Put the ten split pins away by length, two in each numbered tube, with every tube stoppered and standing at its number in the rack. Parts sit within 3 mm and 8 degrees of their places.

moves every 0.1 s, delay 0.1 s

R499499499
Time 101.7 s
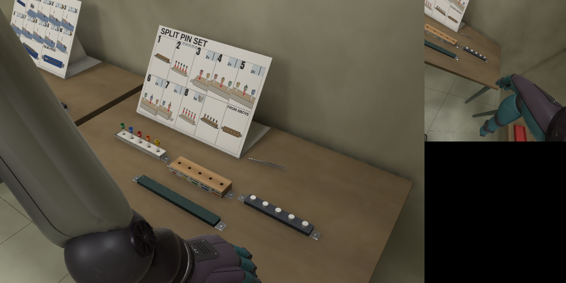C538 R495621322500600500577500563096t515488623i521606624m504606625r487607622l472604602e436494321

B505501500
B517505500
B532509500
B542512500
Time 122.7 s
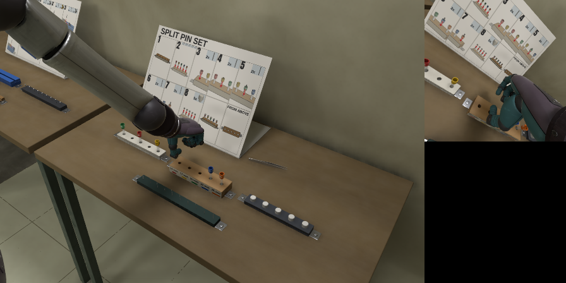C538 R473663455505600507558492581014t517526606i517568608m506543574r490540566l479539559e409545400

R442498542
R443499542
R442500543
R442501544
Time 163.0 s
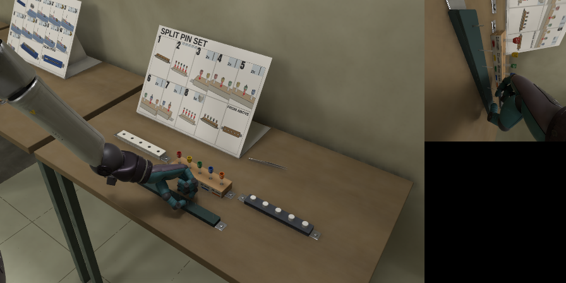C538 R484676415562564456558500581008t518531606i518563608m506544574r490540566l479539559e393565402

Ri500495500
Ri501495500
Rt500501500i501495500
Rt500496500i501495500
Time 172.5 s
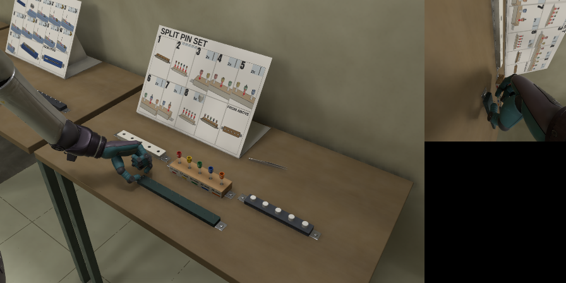C538 R452675438562564455558500581007t518531607i518564608m507543574r490540566l478539559e388561400

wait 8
R500498499
R500496499
hold
R499498498
R499500498
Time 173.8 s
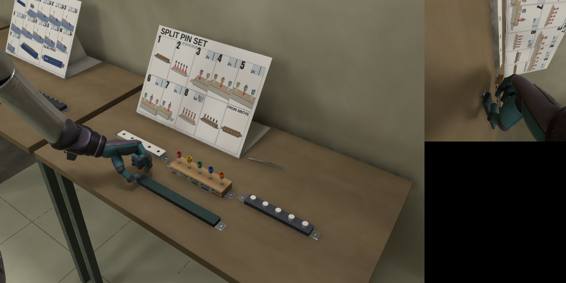C538 R452675438562564455558500581007t518531607i518564608m507543574r490540566l478539559e388560400

R499501499
R500501499
hold
hold
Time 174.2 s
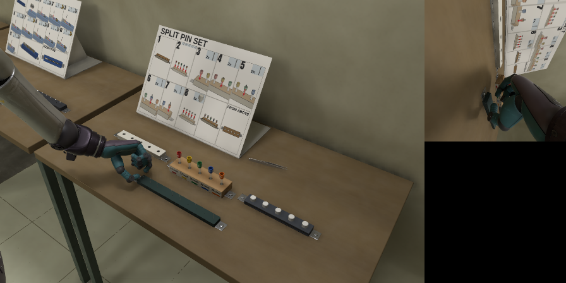C538 R451675438563564455558500581007t518531607i518564608m507543574r490540566l478539559e388561400

hold
R500498498
R501498497
hold
R501500498
hold
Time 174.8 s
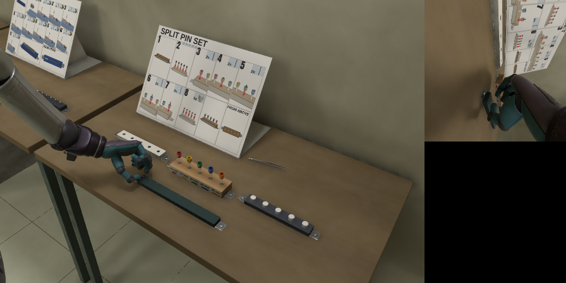C538 R452675437562564455558500581007t518531607i518564608m507543574r490540566l478539559e388560400

R500501499
R500501499
hold
hold
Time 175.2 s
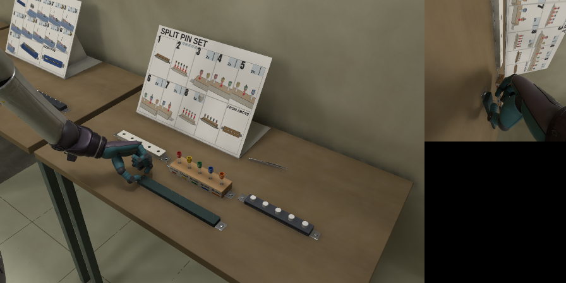C538 R452675437562564455558500581007t518531607i518564608m507543574r490540566l478539559e388561401

hold
R500497499
R500496500
hold
R499498499
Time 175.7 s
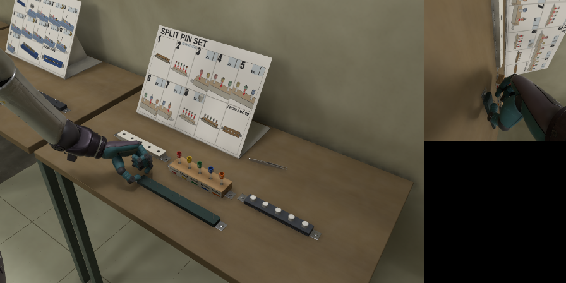C538 R452675438563564455558500581007t518531607i518564608m507543574r490540566l478539559e388560400

R499500498
R499502498
hold
hold
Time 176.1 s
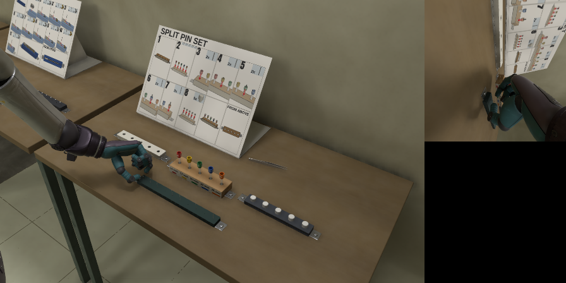C538 R452675438562564455558500581007t518531607i518564608m507543574r490540566l478539559e388561400

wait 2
Rt500505500i501495500
hold
Ri501495500
Ri500495500
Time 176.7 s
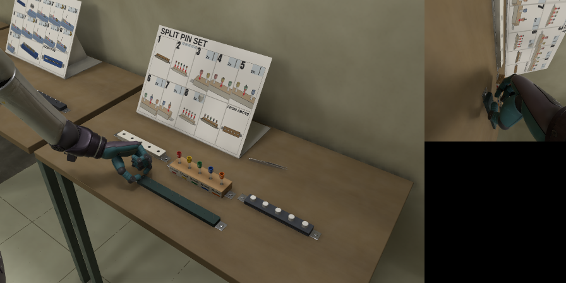C538 R452676438562564455558500581002t518535607i518560608m507543574r490540566l478539559e388561401

Ri500495500
Rt500496500i500495500
Rt500498499i500499499
Rt500502498i500497498m500500499r500500499
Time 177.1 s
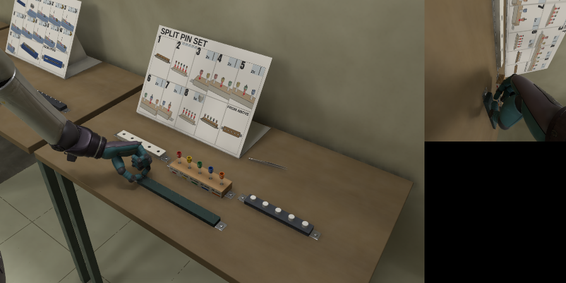C538 R452676438562564455558500581000t518535607i519554608m507543574r490540566l478539559e388561401

Rt500504500i500497500m499500500r501500500
Rt500504501
Rt500504501
Rt500504500r499500500
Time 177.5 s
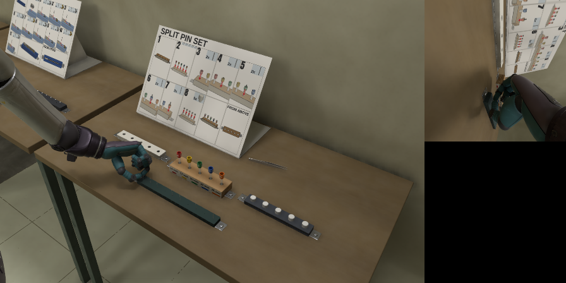C538 R452676438562564455558500581000t518537606i519552608m506543574r491540566l479539559e388561401

R500499499t500505500r499500500
Rt500501499i500497498
Rt500503498i501494497m500500498r500500497l500500498
Rm500500497
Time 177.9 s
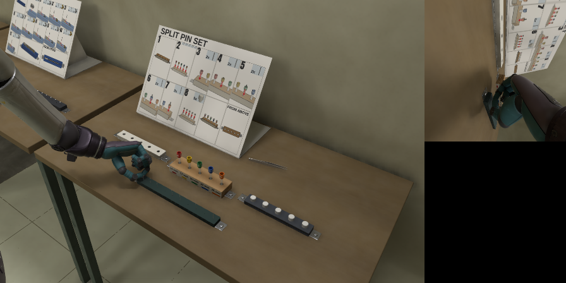C538 R452676438562564455558500581000t517540607i519552608m506543574r490540566l479539559e388561401

Ri501495497m500500497r500500497l501500497
R500498499m500500497r500500497
R500497499m500500497l501501498
R500496499m500500497r500500497l500500498
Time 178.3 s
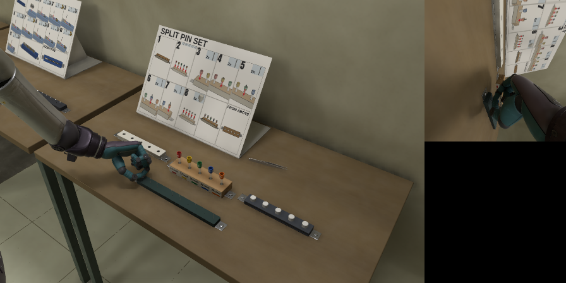C538 R452676438562564455558500581000t517540607i519551609m506543570r490540562l479540556e388561401

R500496499
R500495499m500500497r500501497l500500498
R500489500e498493499
R501480500e497485498
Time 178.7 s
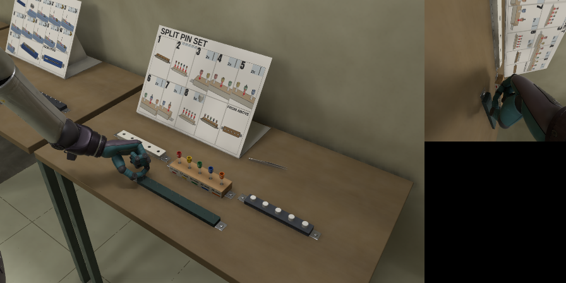C538 R452675438562564455558500581000t517540607i519551609m506543567r490540559l479540554e388560400

R507469501m500501499r500501499l500501499e500476497
R516459503e507467496
R531461506e517472498
R548472510e528485501
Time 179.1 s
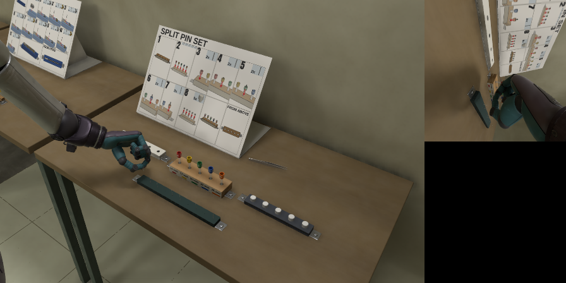C538 R454666439563564455558500581000t517540607i519551609m506544565r490541558l478541552e388553400

R559487513e537500504
R563495515e542509505
R556500513e536515505
R543504509
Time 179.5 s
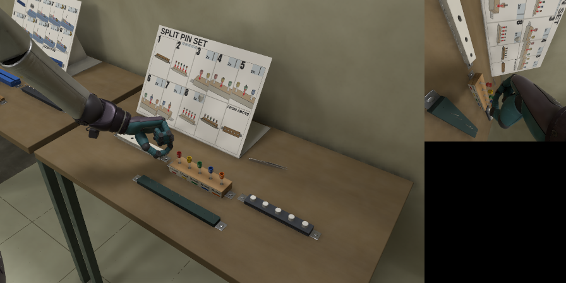C538 R473659444562564455558500581000t517540607i519551609m506544565r490542558l478541552e402551401

R527505505
hold
hold
hold
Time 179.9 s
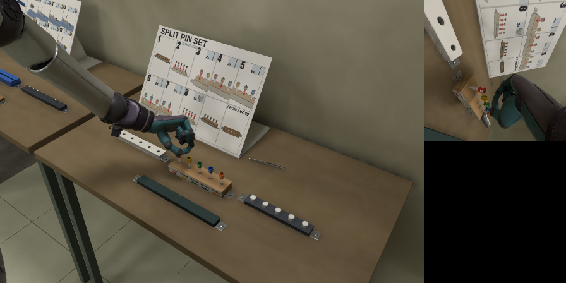C538 R483661446562564455558500581000t517540607i519551609m506544565r490542558l478541552e406554402

hold
R501501498
R502503498
R502506498
R500508499
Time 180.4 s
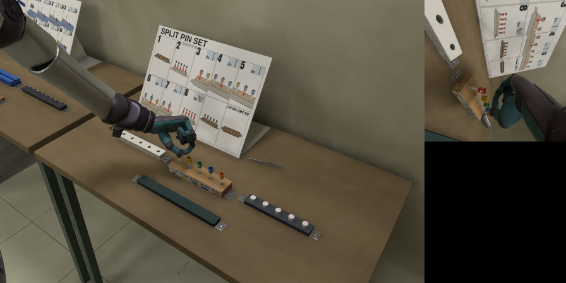C538 R483661446562564455558500581000t517540607i519551609m506544565r490542558l478541552e406555402

R500507499
R500505499t501503498i501497498r500501500
R500502499t500501499i500499499r500501500
Rt500499500i500501500r500499500
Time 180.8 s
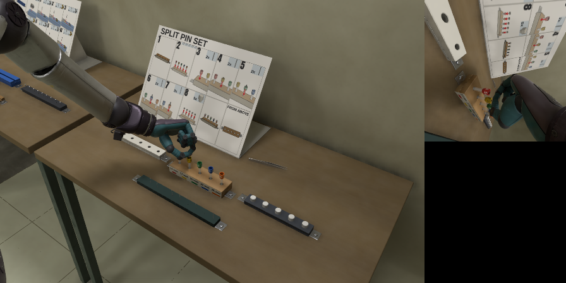C538 R483664446562564455558500581000t517540607i519551609m506544565r490542558l478541552e407557402

Rt500496500i499503500r500499500
Rt500494500i499507500
Rt500491502i499511500m500501503r500499503l500499502
Rt500494501m500500504r500499506l501497503
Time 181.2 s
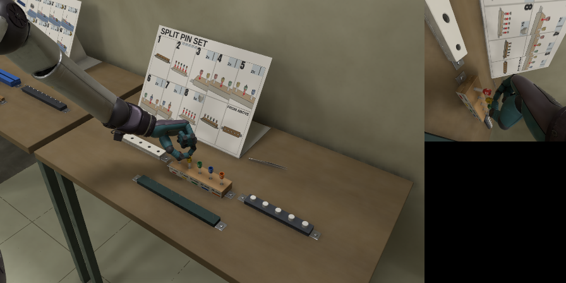C538 R483664446562564455558500581000t518537606i519554608m506544565r490541558l478541552e407557402

Rt500497500l501499505
Rm500500505r500500504
Rt500500499i500500499m500500505l500500503
Rm500500505r500500502
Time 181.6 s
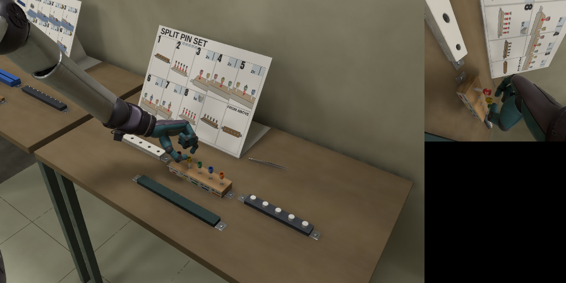C538 R483664446562564455558500581007t517531607i518563608m506544570r490540564l479539557e407557402

Rm500500502l500500502
hold
hold
R492493493
R483488486
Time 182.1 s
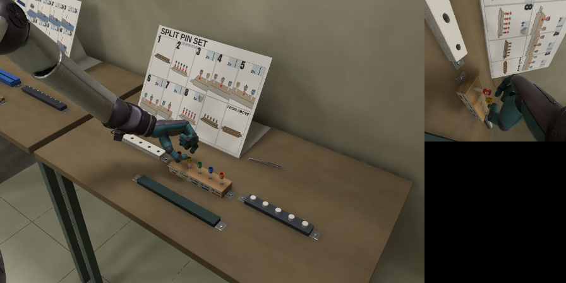C538 R483664446562564455558500581007t517531606i518563607m506544574r490540566l479539559e407557402

R470487477e472480497
R459492469e463480495
R453498465e458485494
R453504465e461491494
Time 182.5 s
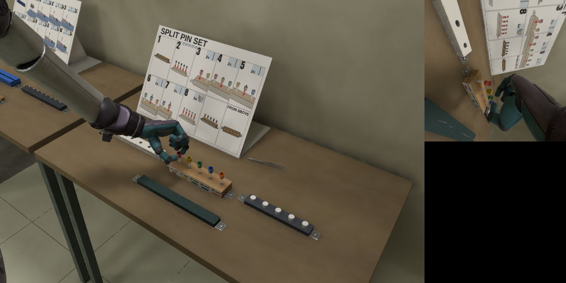C538 R475661440563564456558500581007t517531606i518563607m506544574r490540566l479539559e399551401

R466518474e473508498
R480532484e486524502
R493537493e498533505
R498531497e502528504
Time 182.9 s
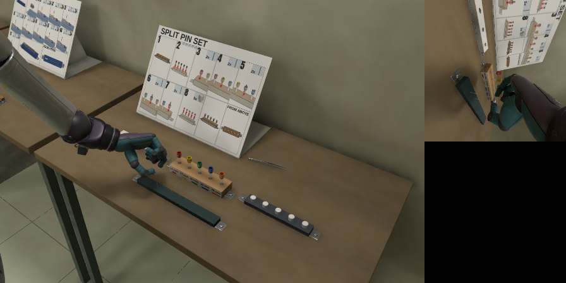C538 R462668431563564456558500582007t517531606i518563607m506544574r490540566l479539559e389555400

R500518498e501517502
hold
hold
hold
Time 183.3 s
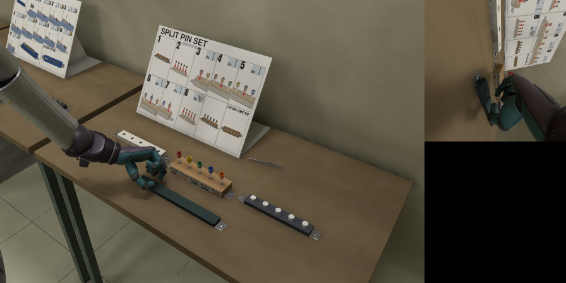C538 R462674430562564455558500581007t517531606i518563607m506544574r490540566l479539559e389560401

hold
R500500498
R501501498
hold
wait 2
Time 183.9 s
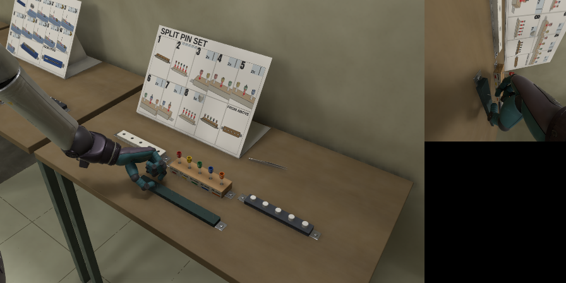C538 R462675430563564455558500581007t517531606i518563607m506544574r490540566l479539559e389560401

hold
Rt500505500i500495500
hold
Ri500495500
Ri501495500m500500501
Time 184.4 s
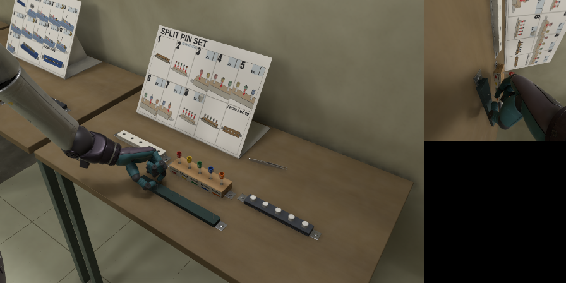C538 R463675430562564455558500581001t517535606i518559608m506544574r490540566l479539559e389560401

Rt500501500i501495500
Rt500496500i501495500
Rt500498500i500499500
Rt500502499i500498499m500500498r500500499l500500499
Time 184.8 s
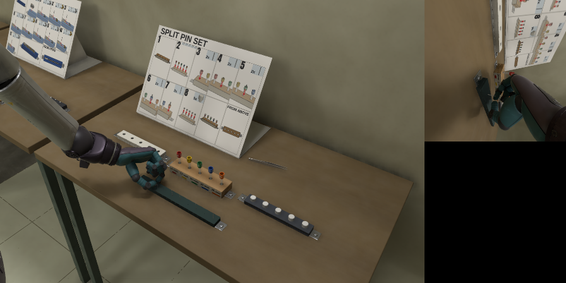C538 R463675430562564455558500581000t517535606i519553608m506544575r490540566l479539559e389560401

Rt500504500i500498500m500499500r500500501l501500500
Rt500505500
Rt500504500m500500501l500500501
Rt500504500
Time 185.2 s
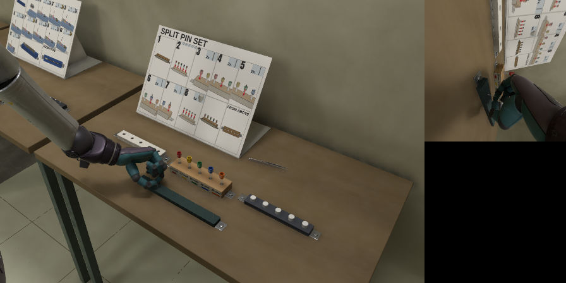C538 R463675430562564455558500581000t517538606i519552608m506543574r490540566l479539559e389560401

Rt500504500
Rt500502499i500497498m500500499r500500499l500500499
Rt501503497i501495497m500500497r500500497l500500497
R499498498m500500497l501500497
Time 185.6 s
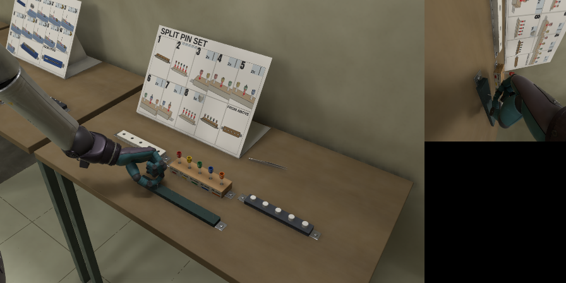C538 R463675430562564455558500581000t517540606i519552608m506543573r490540565l479539559e389560401

Rm500500497r500500497
R500496498m500500497r500500497l501501498
R500495498m500500497l500500498
R500494499m500500497r500500497l500500498
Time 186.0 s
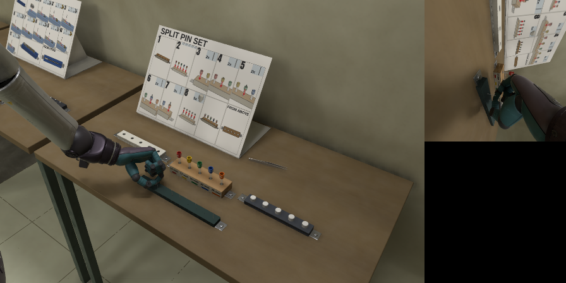C538 R462674430563564455558500581000t518540606i520551608m507543570r491540562l479540556e389560401

R500490499m500500497r500500497l500500498
R501483499m500500497l500501498
R506472501r499501498l500501498
R514460504m500501498
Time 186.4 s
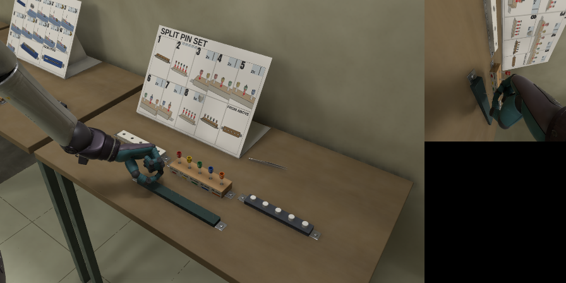C538 R463669430563564455558500581000t518540606i520551608m507544565r490540559l479540553e389555400

R527460509l500501499e516471497
R541472514t500503499r500502499e525485500
R552487518m500500501r500501500e534503504
R557495520m500500502r500501501l500499501
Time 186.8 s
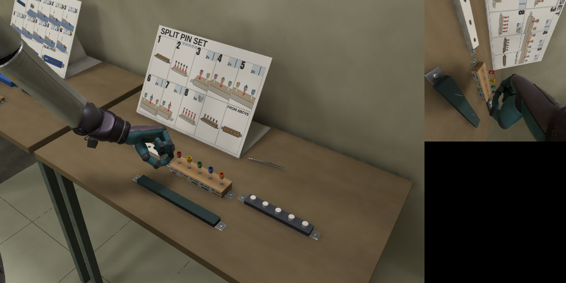C538 R472659434562564455558500581000t518540606i520551607m507545564r490542557l478541552e393548399

R552500517i500498499
R540503512i500497499r500500501
R525506507
Ri501497498
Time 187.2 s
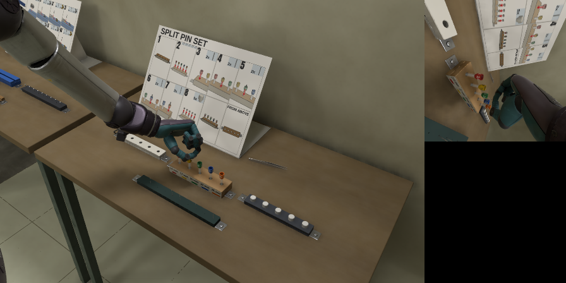C538 R488660440562564455559500581000t517540606i519550608m507544566r490542559l478540553e406551401

Rt501504498
R501500499
hold
hold
R501497499497500496500
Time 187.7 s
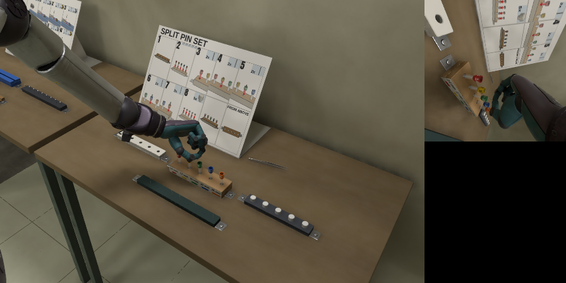C538 R490661441562564455558500581000t518540606i520550608m507545566r490542559l478540553e409553401

R501496498494500491500
R500497499491500488500
R499498499490500486500
R500502498490500486500e490530503
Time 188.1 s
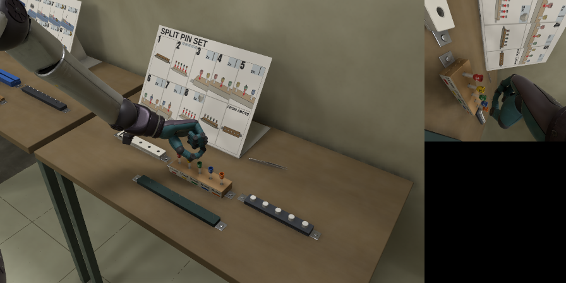C538 R491660441567557452558500581000t518540606i520550608m507545566r490542559l478540553e408556402

R501505497490500487500
R501508498493500490500
R501509499t500503499i500498499
R500508500t500501500i500499500
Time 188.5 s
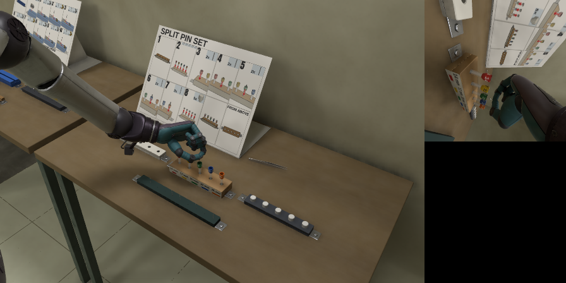C538 R491661440575540446558500581000t518540606i520550608m507545566r490542559l478540553e405567403

R500506499t500499500i500501500
Rt500496500i500503500
Rt500494500i500506500
Rt500491501i499512500m500499504r500499503l501499502
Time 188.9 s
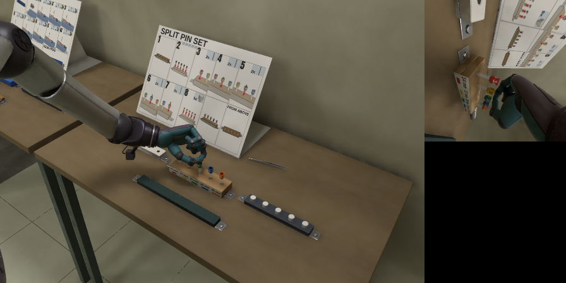C538 R491663440575538446558500581000t518538606i520552608m507545566r490542559l478540553e406569403

Rt500494500i498510500m500499505r500498503l501498503
Rm500500505r500498504l501498503
Rm500500504r500499503l500500502
Rl500500502
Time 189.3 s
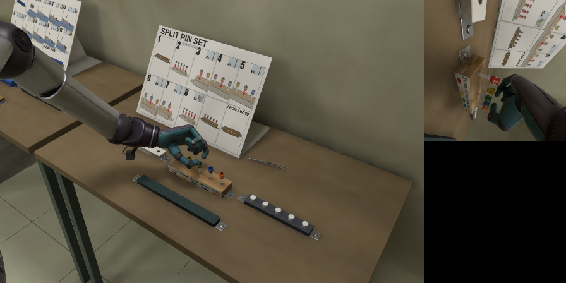C538 R491663440575539446558500581007t518531606i518563608m507544572r490540563l479538556e406569403

Rr500500502
R501495494501500501500m500500501l500500502
R503489484503500504500r500500502
R506486469504500506500
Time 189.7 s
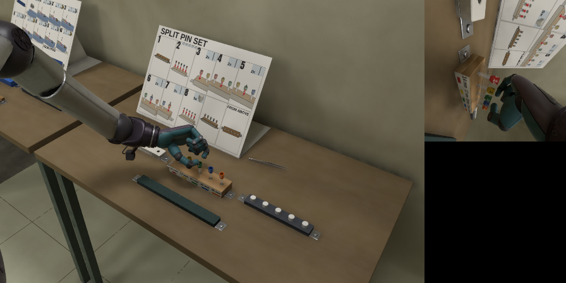C538 R492663440575539446558500581008t518531606i518564608m507543574r490540565l478538559e406569403

R509489454505500507500e489472499
R511495443505500507500e484478498
R512498437506500507500e481487498
R512500436506500507500e483496499
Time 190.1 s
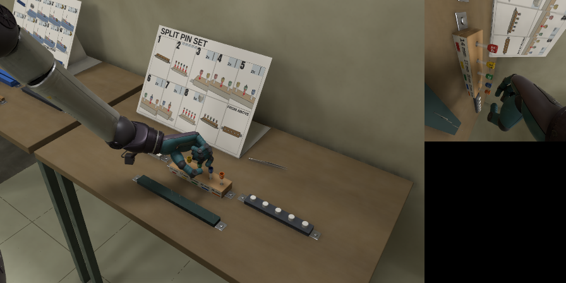C538 R495660423571549450558500582008t517531606i518564608m507543574r490540566l478539559e401559402

R512502437505501507500e482502499
R509512447505501507500e489513500
R505528465505501507500e501523502
R503536481505501507500e511524502
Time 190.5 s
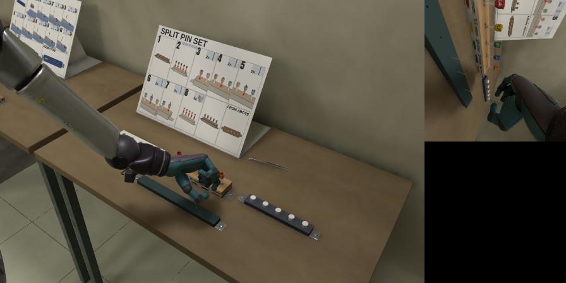C538 R499664405567557453558500582008t517531606i518564608m507543574r490540566l478539559e396562402

R502534492506500507500e515519502
R501526496505500506500
R500512499503500504500
R499505499
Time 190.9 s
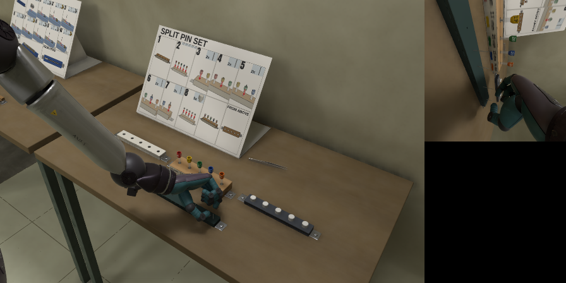C538 R499674404563564455558500581008t517531606i518564608m507543574r490540566l478539559e400567402

hold
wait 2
R502500498
R503500497
hold
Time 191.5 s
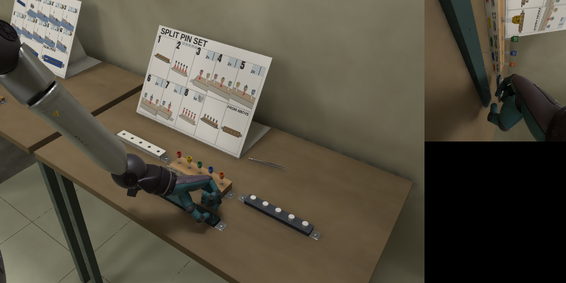C538 R499674404562565455558500581008t517531606i518564608m507543574r490540566l478539559e401567402

hold
hold
hold
Rt500505500i500495500
hold
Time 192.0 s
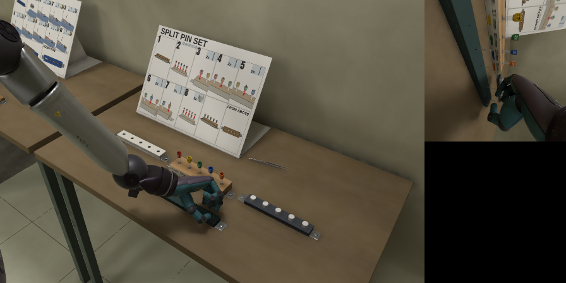C538 R500675403562565455558500581007t518531606i518563608m507543574r490540566l478539559e402567402

Ri501495500
Ri501495500
Rt500501500i501495500
Rt500496500i500495500
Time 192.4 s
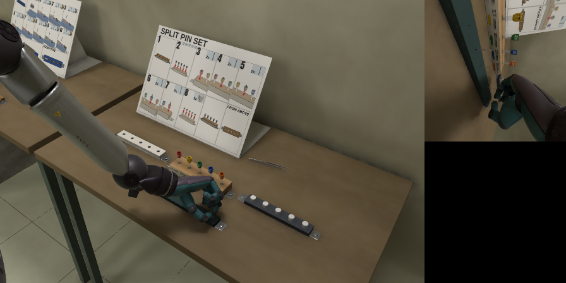C538 R500675404562565455558500581000t518536606i519556608m507543574r490540566l478539559e402567402

Rt500498500i500499500
Rt500502499i500498499m500500499r500501499
Rt500504500i500497500m499500500r500501500
Rt500505500
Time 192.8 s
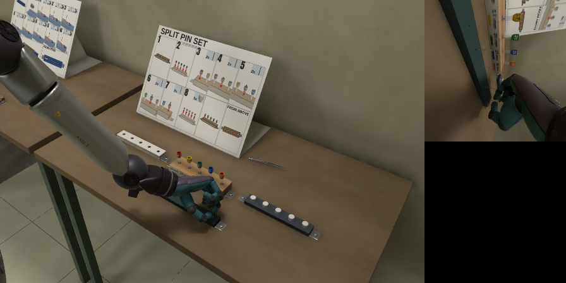C538 R500675404562565455558500581000t518536606i519553608m507543574r490540566l478539559e402567402

Rt500504500i500498500m500500501
Rt500504500
Rt500504500
Rt500500499i500498499
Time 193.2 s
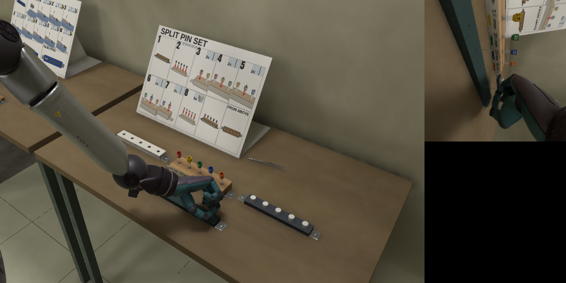C538 R500675404562565455558500581000t517540606i519552608m506543574r490541566l478539559e402567402

R500499499t501502498i501495497m500500498r500500498l501501499
R500498499m500500497r500500497l501501497
R500497499t500503498m500500497
R500496499t500504498m500500497r500500497l500500498
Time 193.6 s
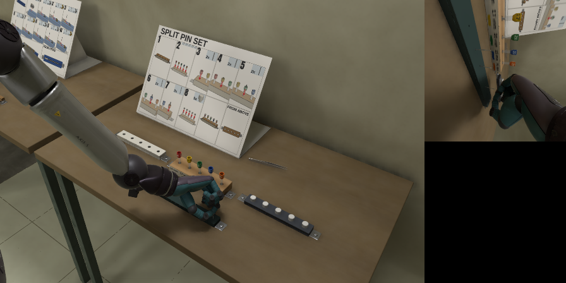C538 R500674404562565455558500581000t518540606i519551608m507543572r490541564l479540557e402567402

R500496499m500500497r500500497l500500498
R500495499m500500497l500500498
R499491500m500500497r500500497l500501498
R499484501
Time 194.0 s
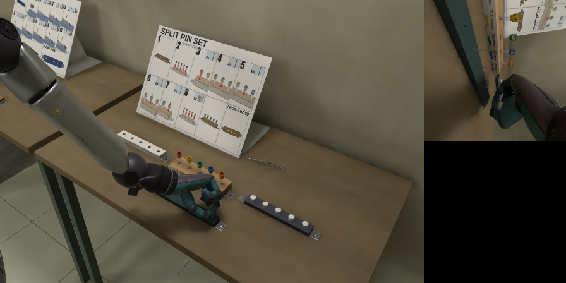C538 R500673404562565455558500581000t518540606i519551608m507543568r490540560l479540554e401566402

R498473506m500500497r500501498l500501498
R497462512
R493461524
R489471538500500499500m500501499r499501499
